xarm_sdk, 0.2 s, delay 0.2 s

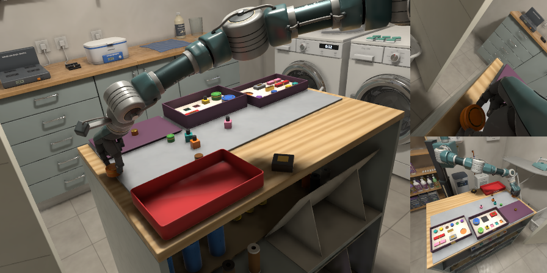R 762 -224 31, 0 -1 -100, 71 -71 1, 24, tips 16 20 124, 15 74 125, 6 44 71, -10 40 63, -21 39 57. Base. Camera 514 498 449, 0 -89 -45, -99 6 -10
arm.set_servo_cartesian([762.1, -224.3, 30.9, 179.7, 0.4, 45.1])
arm.set_gripper_position(209)
arm.move_thumb(15.5, 20.0, 124.0)
arm.move_index(15.3, 73.6, 124.8)
arm.move_middle(6.2, 43.5, 71.2)
arm.move_ring(-9.6, 40.4, 63.1)
arm.move_little(-20.8, 39.4, 57.1)
base.move(0.0, 0.0, 0.0)

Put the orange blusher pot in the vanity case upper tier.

arm.set_servo_cartesian([761.1, -225.6, 40.9, 179.7, 0.4, 45.1])
arm.set_gripper_position(78)
arm.move_thumb(15.5, 30.9, 122.1)
arm.move_index(16.3, 62.6, 123.8)
arm.move_middle(6.2, 43.6, 66.2)
arm.move_ring(-9.5, 40.4, 58.4)
arm.move_little(-20.8, 40.0, 53.7)
